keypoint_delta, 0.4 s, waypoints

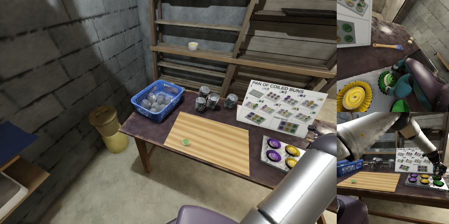R 818 693 344, 0 100 0, 98 0 18, 39, tips 15 18 125, 24 73 126, 6 73 126, -10 41 61, -21 40 55. Camera 744, 0 70 71, 100 0 0

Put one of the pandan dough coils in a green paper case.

R499494500495501498504501500t500500500i500502500m500502500r500500502l500500502
